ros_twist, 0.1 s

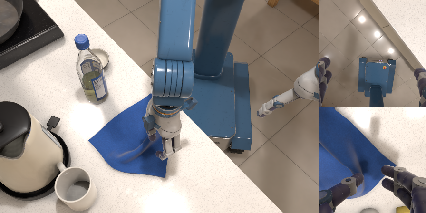R 668 -208 78, 12 -8 -99, 76 65 4, 27, tips 0 -23 146, 12 21 147, -12 22 146. L 619 87 188, 0 0 -100, 1 -100 0, 126, tips 0 75 145, 12 -74 147, -12 -74 147. Camera 967 -191 765, -50 -3 -86, -9 100 2

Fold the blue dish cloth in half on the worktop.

right_twist: {linear: {x: 0.085, y: -0.018, z: -0.076}, angular: {x: -0.09, y: -0.13, z: -0.39}}
right_gripper: {position: 0.027}
right_thumb: {thumb_x: 0.000, thumb_y: 0.000, thumb_z: 0.000}
right_index: {index_x: 0.000, index_y: 0.000, index_z: 0.000}
right_middle: {middle_x: 0.000, middle_y: 0.000, middle_z: 0.000}
left_twist: {linear: {x: 0.000, y: 0.000, z: 0.000}, angular: {x: 0.00, y: 0.00, z: 0.00}}
left_gripper: {position: 0.126}
left_thumb: {thumb_x: 0.000, thumb_y: 0.000, thumb_z: 0.000}
left_index: {index_x: 0.000, index_y: 0.000, index_z: 0.000}
left_middle: {middle_x: 0.000, middle_y: 0.000, middle_z: 0.000}
